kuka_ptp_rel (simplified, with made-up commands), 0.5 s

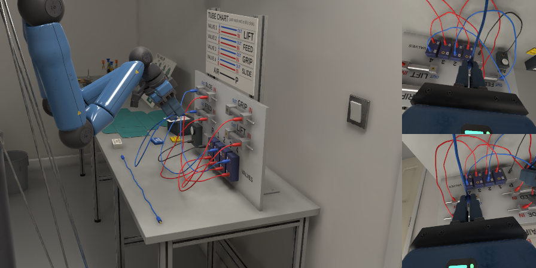R joints -30 7 126 -17 -101 22, 502 -47 311, 57 0 -82, 0 100 0, 11. L joints -18 1 120 -11 -88 15, 525 114 249, 57 1 -82, -1 100 1, 10. Torso joints 820. Base. Camera 30 -1515 734, 34 89 -31, 94 -35 2

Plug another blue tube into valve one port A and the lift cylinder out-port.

R: PTP_REL {A1 2.31, A2 3.32, A3 -5.13, A4 1.37, A5 2.18, A6 -1.16}
R: GRIP(0.0)
L: PTP_REL {A1 3.51, A2 8.07, A3 -22.00, A4 1.98, A5 14.25, A6 -0.91}
L: GRIP(0.3)
